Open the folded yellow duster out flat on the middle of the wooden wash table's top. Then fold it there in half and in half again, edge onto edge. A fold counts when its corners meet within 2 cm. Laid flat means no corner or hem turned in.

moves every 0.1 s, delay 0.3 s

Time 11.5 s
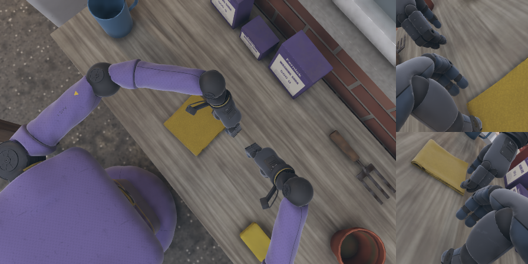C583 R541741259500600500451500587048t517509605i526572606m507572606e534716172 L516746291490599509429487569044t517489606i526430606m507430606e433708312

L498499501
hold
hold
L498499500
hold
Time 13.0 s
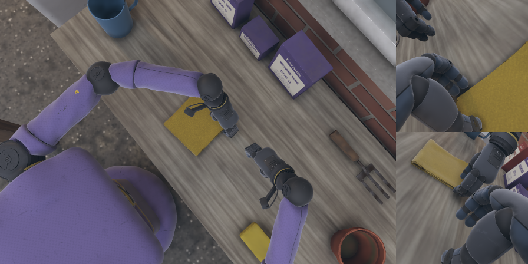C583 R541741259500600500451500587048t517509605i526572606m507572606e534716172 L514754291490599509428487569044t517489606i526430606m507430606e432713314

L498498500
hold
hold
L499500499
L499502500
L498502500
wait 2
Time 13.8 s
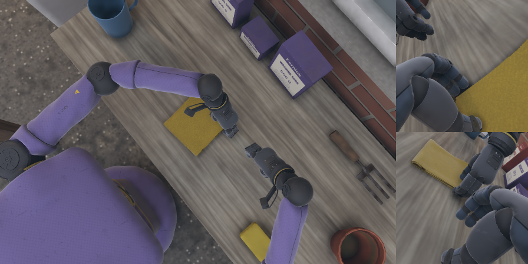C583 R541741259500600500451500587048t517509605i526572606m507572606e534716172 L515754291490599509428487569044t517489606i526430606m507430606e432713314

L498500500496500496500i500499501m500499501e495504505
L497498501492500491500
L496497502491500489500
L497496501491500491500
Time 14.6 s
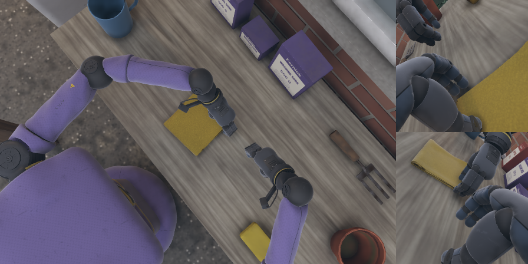C583 R541741259500600500451500587048t517509605i526572606m507572606e534716172 L514754291505600495428507569045t517490606i526429607m507429607e425718320

hold
L498501500t500488500i500512499m500512499
hold
L498501500499500499500t500488500i500511500m500511500
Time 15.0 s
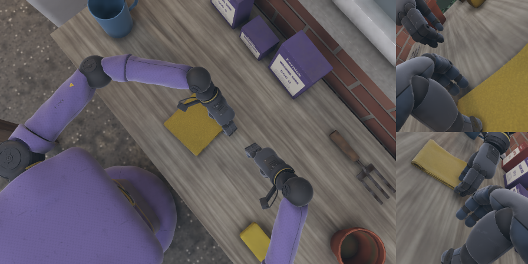C583 R541741259500600500451500587048t517509605i526572606m507572606e534716172 L514754291506600494428509569046t517490606i526429607m507429607e425719320

L499501499t500496499i500502499m500501499
L499501499499500499500t501493499i500504499m500502500
Lt501493498i500505498m500502499
L499500499499500499500t501494499i500505499
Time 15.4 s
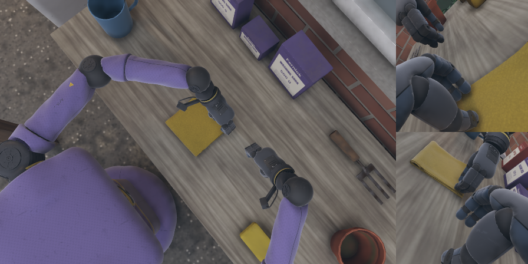C583 R541741259500600500451500587048t517509605i526572606m507572606e534716172 L514754291507600493428510569023t517480606i526441607m507441607e424719321

L499500499498500499500t500496499i500504499m500502500
hold
Lt500498500i500503500
Lt500498500m500501500
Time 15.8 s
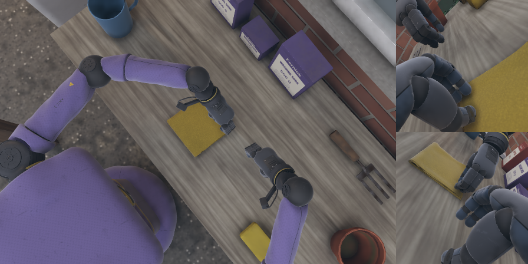C583 R541741259500600500451500587048t517509605i526572606m507572606e534716172 L514755291508599491428512569014t517474604i526444605m507444605e424720321

hold
Lt500500501
Lt500505501i500497501m500496501
Lt500512501i500489501m500489501
Lt500517501i500485501m500485501
Lt500517501i500487500m500487500
Lt500516501
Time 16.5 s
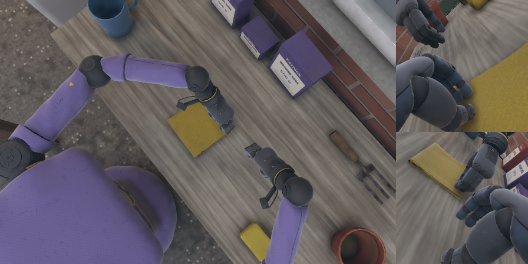C583 R541741259500600500451500587048t517509605i526572606m507572606e534716172 L514754291509599491428512569013t517473605i526444606m507444606e424720321

Lt500513500i500497500m500497500
Lt500511500
hold
Lt501507500
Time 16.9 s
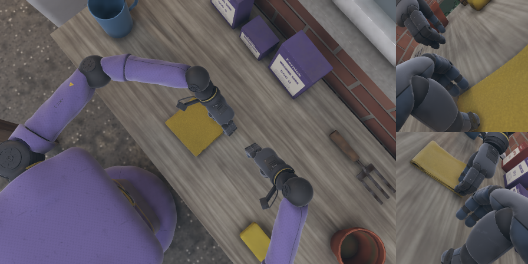C583 R541741259500600500451500587048t517509605i526572606m507572606e534716172 L515754291509599491428512569042t516487605i526430606m507430606e424720321

hold
Lt501504500
Lt501503500
Lt501502500
Lt501501500
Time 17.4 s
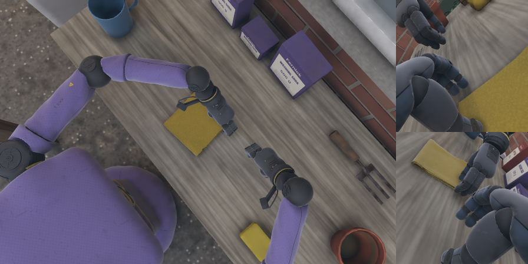C583 R541741259500600500451500587048t517509605i526572606m507572606e534716172 L515754291508599491428512569048t516493605i526430606m507430606e424720321

hold
L498502500502500502500t501500500
L498501500504500504500
L499501499503500503500t501500500
Lt501499500
Lt501499501
L498500500500500500500t501498501
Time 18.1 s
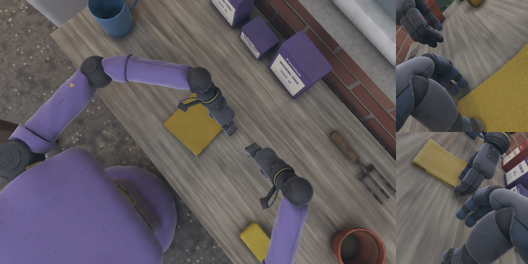C583 R541741259500600500451500587048t517509605i526572606m507572606e534716172 L515754291504600495428507569047t517492605i526430606m507430606e425718320

Lt501495500i500505500m500505500
Lt500493500
Lt500495500i500505500m500505500
Lt500495500i500505500m500505500
L499500499499500499500t500496500
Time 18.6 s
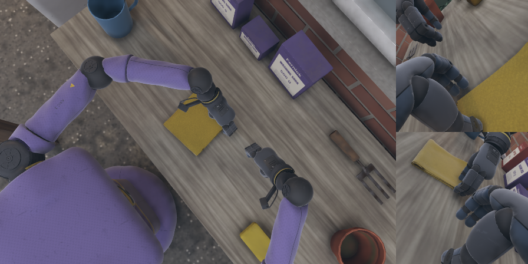C583 R541741259500600500451500587048t517509605i526572606m507572606e534716172 L514754291504600496428506569041t517489606i526433607m507433607e425718320

Lt500496500
Lt500499500
Lt501495499i500503499m500502499
Lt501492499i500506499m500503500
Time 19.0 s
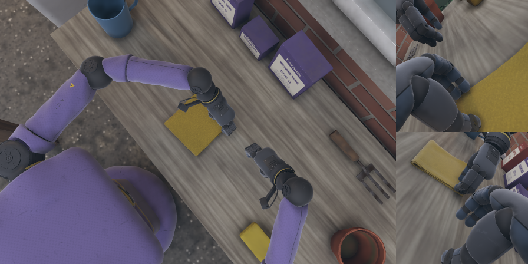C583 R541741259500600500451500587048t517509605i526572606m507572606e534716172 L514754291505600495428507569033t516486606i526438607m507438607e425718320

Lt501492499
Lt500493499i500505499m500503500
Lt500494499i500505499m500502500
Li500505499m500502500
Lt500496500m500502500
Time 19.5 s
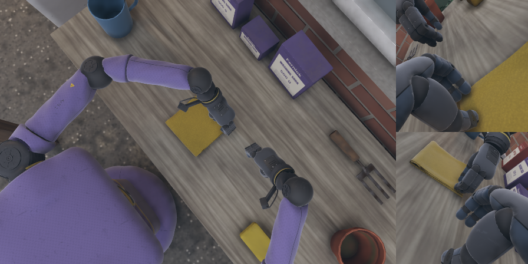C583 R541741259500600500451500587048t517509605i526572606m507572606e534716172 L514754291505600495428507569022t517479605i526442606m507442606e425718320

L499498500501500500500t500497500i500504499
Lt500497500i500504499m500501500
Lt500497499m500502500
Lt500497500i500504500
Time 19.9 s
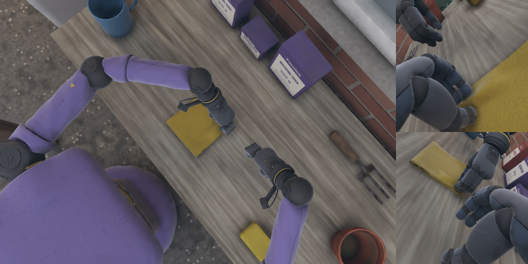C583 R541741259500600500451500587048t517509605i526572606m507572606e534716172 L514754291505600495428507569014t517475605i526446605m507446605e425718320

Lt500498500
L498499499499500499500t500498500m500500501
Lt500497499i500503499m500501500
L498499500499500499500i500504499m500501500
L499498500499500499500m500501500
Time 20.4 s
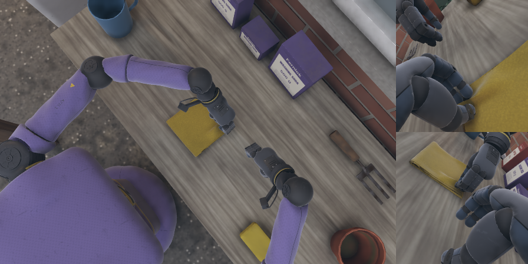C583 R541741259500600500451500587048t517509605i526572606m507572606e534716172 L514754291505600495428507569008t517472604i526449605m507449605e425718320

L499499500499500499500
hold
Lt500499501m500500501
hold
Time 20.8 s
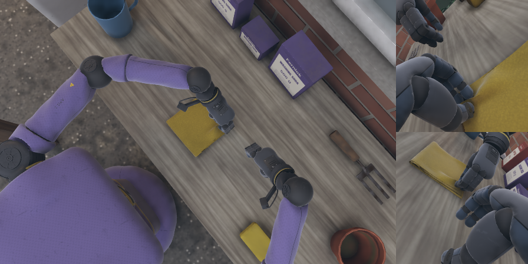C583 R541741259500600500451500587048t517509605i526572606m507572606e534716172 L514754291506600494428509569003t517470603i526451605m507451605e424719320

Lt500498500
Li500503499m500501500
Lt500497499i500504499
Lt500497499
hold
Lm500500501
Li500503499
hold
Lt500497499
Li500503499
L498497499m500501500
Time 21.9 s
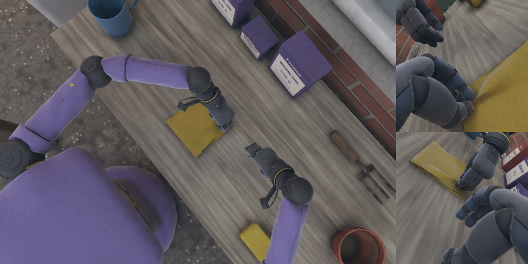C583 R541741259500600500451500587048t517509605i526572606m507572606e534716172 L514755291506600494428509569000t517467604i526454605m507454605e424719321

L495491500
L491485500
L488482500t500496499i500503499e493491505
L484482502e489490508
L479479504e484491510
L474478505e480492512
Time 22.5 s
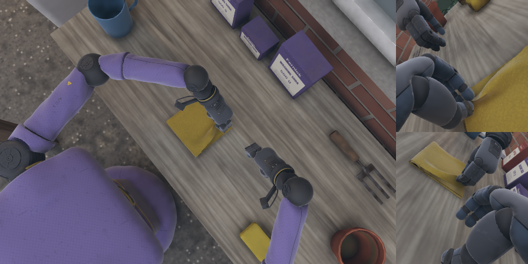C583 R541741259500600500451500587048t517509605i526572606m507572606e534716172 L512750291506600494428509569000t517467604i526454605m507454605e422716322

L469480505e476493513
L467486506499501500500e474497513
L467493505498503499500
L467501503498506498500
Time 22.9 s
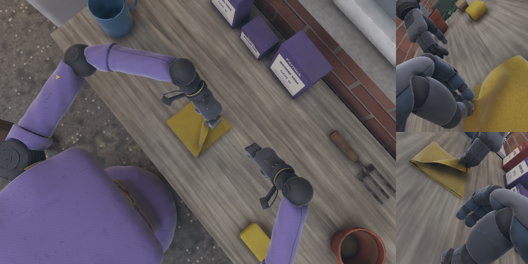C583 R541741259500600500451500587048t517509605i526572606m507572606e534716172 L501741293507600494428509569000t517467604i526454605m507454605e413712328

L466509501497510497500
L468511500495512496500
L481507500
L494501499499503499500
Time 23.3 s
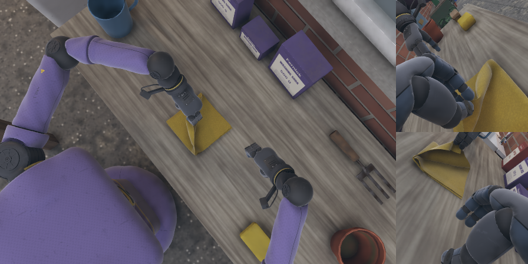C583 R541741259500600500451500587048t517509605i526572606m507572606e534716172 L487742295509599490435514575000t517467604i526454605m507454605e400716334

L499499498500501500500
L499499499
L499499500
hold
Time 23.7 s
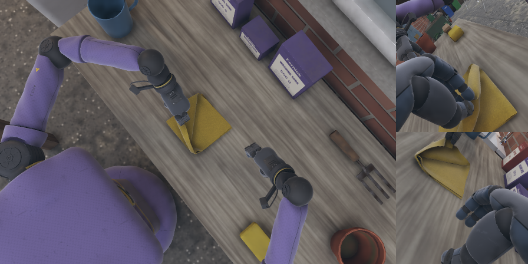C583 R541741259500600500451500587048t517509605i526572606m507572606e534716172 L482744295511598486441518578000t517467604i526454605m507454605e396719335

R492500508500499500500
R480503523499496499500
R472505533499495499500
R470505534499495499500
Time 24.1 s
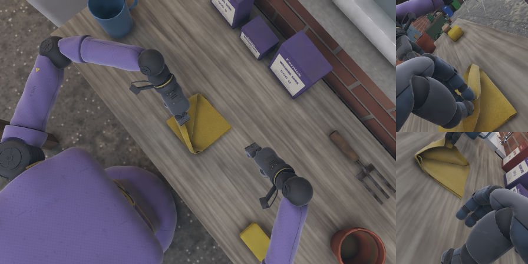C583 R540741260500600500451500587048t517509605i526572606m507572606e533716173 L482744295511598486440518578000t517467604i526454605m507454605e396719335

R470505533500495499500e489499536
R470504533500495499500e486498537
R471504534499495500500e482499539
R471505534499495500500e479499539
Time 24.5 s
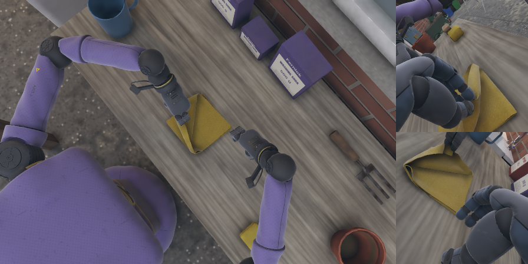C583 R528744275501600499444502583048t517509605i526572606m507572606e530716188 L482744295511598486441518578000t517467604i526454605m507454605e396719335

R478504524500496499500
R490500510
R498498500
hold
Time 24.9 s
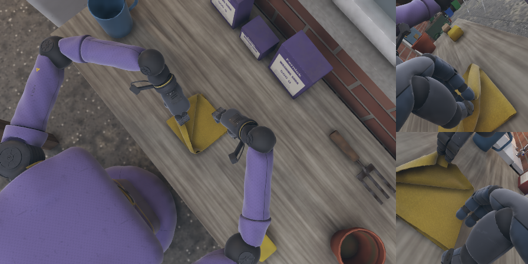C583 R517747289502600497438503579048t517509605i526572606m507572606e523715202 L482744295511598486440518578000t517467604i526454605m507454605e396719335

hold
hold
hold
hold
hold
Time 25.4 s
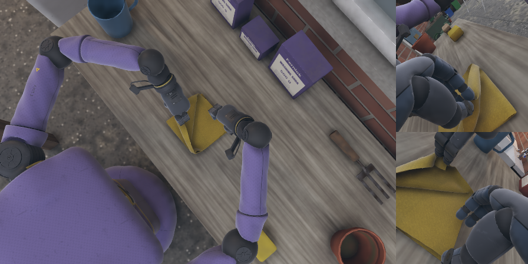C583 R516746289502600498438503579048t517509605i526572606m507572606e522715203 L482744295511598486440518578000t517467604i526454605m507454605e396719335

R497506498500499500500
R495513497500498500500
R495514498500498501500
R497511499
R498508499
R499507498
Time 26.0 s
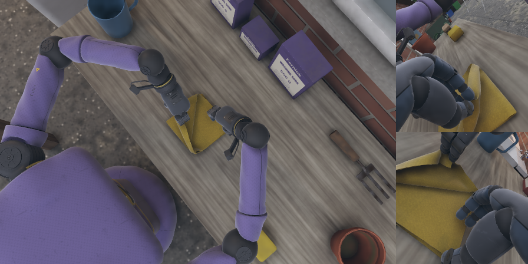C583 R515751289502600497437503577048t517509605i526572606m507572606e523718202 L482744295511598486440518578000t517467604i526454605m507454605e396719335

hold
hold
hold
Rt500506500i500489500m500489500
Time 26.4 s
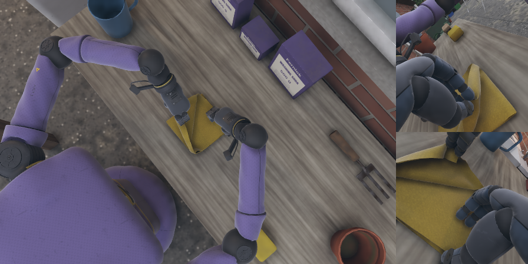C583 R515754289501600498436502577048t517509605i526572606m507572606e523720202 L482744295511598486440518578000t517467604i526454605m507454605e396719335

hold
R500500498500500500500i500495500m500495500
Rt500504500i500496500m500496500
Rt500504500
hold
Rt500501500i500499500m500500501
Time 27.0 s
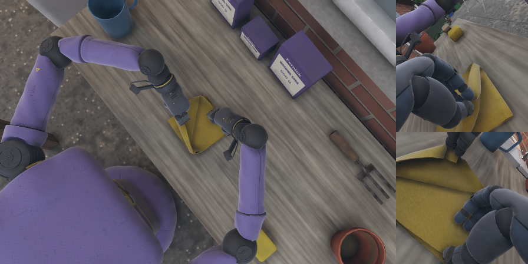C583 R515754289501600498436502577034t517514606i526564606m507564606e523720202 L482744295511598486440518578000t517467604i526454605m507454605e396719335

Rt500504500i500497500m500498500
Rt500507499i500494499m500497500
Rt500507499
Rt500506499i500495499m500497500
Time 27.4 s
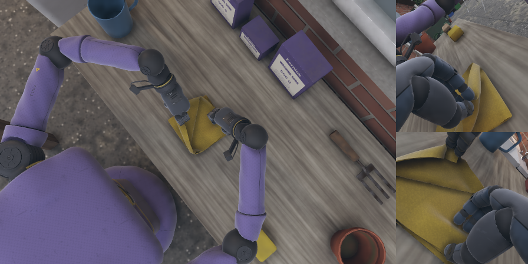C583 R515754289501600498436502577029t517517606i526562606m507562606e523720202 L482744295511598486441518578000t517467604i526454605m507454605e396719335

Rt500502500
hold
Rt500499500
R499499499501500500500i500499500
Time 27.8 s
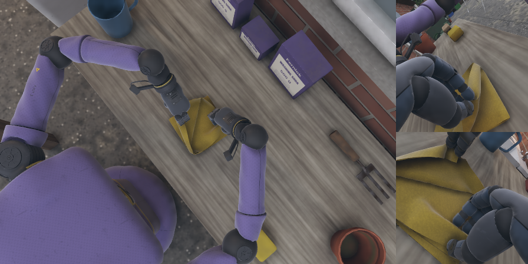C583 R515754289501600498436502577018t517524605i526557606m507557606e523720202 L482744295511598486441518578000t517467604i526454605m507454605e396719335

hold
Rt500499500
R499499499499500499500
R499499499496500497500t500499501
R499498499496500496500
hold
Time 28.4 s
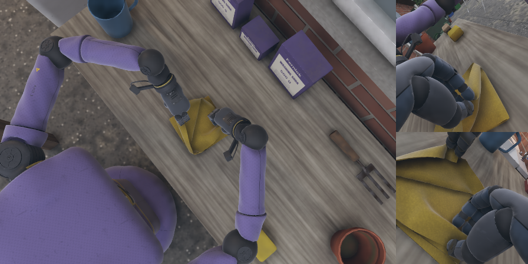C583 R515754289501600499436501577018t517523605i526556606m507556606e523720202 L482744295511598486440518578000t517467604i526454605m507454605e396719335

Rm500500501
hold
Ri500499500
R500499498499500500500m500499500
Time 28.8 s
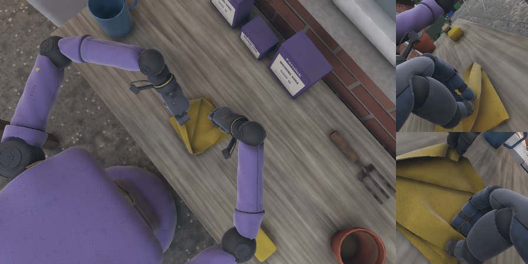C583 R515754289505600495436507577019t517522606i526556606m507556606e522719203 L482744295511598486440518578000t517467604i526454605m507454605e396719335

R500499498500500500500t500504499i500497499m500498500
R499498499501500501500t500508498i500495498m500497499
R499497499502500502500
Ri500496499
R500497498t500501500i500498500m500500501
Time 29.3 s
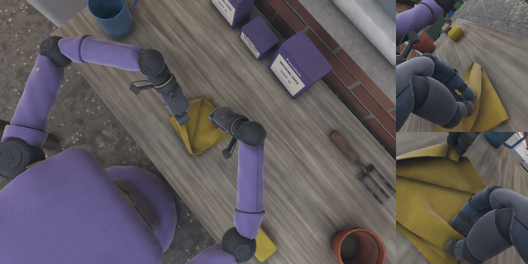C583 R515753289504600495436506577014t517525605i526554606m507554606e522719203 L482744295511598486440518578000t517467604i526454605m507454605e396719335

Rt500498501i500499501
hold
hold
hold
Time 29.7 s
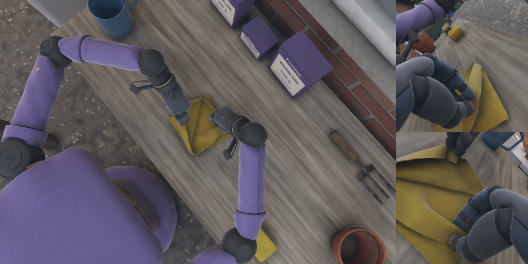C583 R515753289503600496436505577008t517529604i526552606m507552606e522719202 L482744295511598486440518578000t517467604i526454605m507454605e396719335

hold
Rt500499500
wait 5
Lt500496499
hold
Ri500500501
R499496499502500501500t500499500i500501500m500501500 Li500504499m500501500
R499493498504500503500t500497500i500503500m500504500
R500494498t500496501i500505500m500505500 Li500504498
Ri500505500m500505500 Lt500495499i500504498m500502499
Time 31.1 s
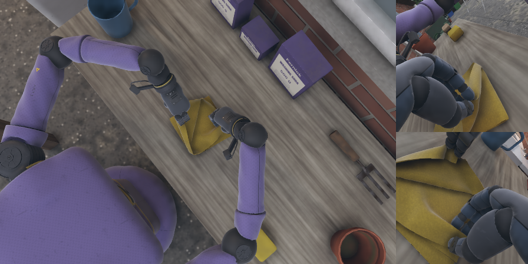C583 R515752289502600497436503577011t517526605i526553606m507553606e523719202 L482744295511598486440518578000t517467604i526454606m507454606e396719335

hold
Rt500499500
Li500504498
Rt500497500i500503500m500503500
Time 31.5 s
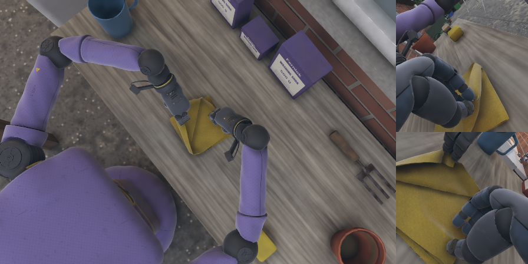C583 R515751289500600500436500577021t517522606i526558606m507558606e523719201 L482744295511598486440518578000t517467605i526454606m507454606e396719335

R499500496500503500500t500491500i500509500m500509500 Li500505498
R500500494499507499500t500497500i500503500m500503500
R501501495499507499500t500492500i500507500m500507500
R500502497t500497500i500502500m500502500
R500504498t500495500i500505500m500505500
